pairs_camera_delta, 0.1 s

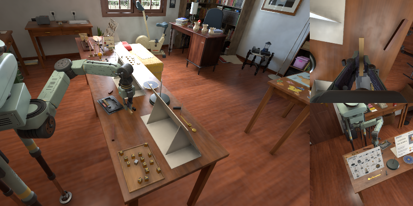R -170 25 1007, -6 80 60, -81 32 -49, 11. Base. Camera 746, 6 -80 -60

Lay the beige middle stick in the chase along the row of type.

position x=-37 y=-25 z=+30 rotation rx=+0.1 ry=-1.0 rz=-0.1 grip=-4 | base forward=+0 left=+0 turn_left=+0.0
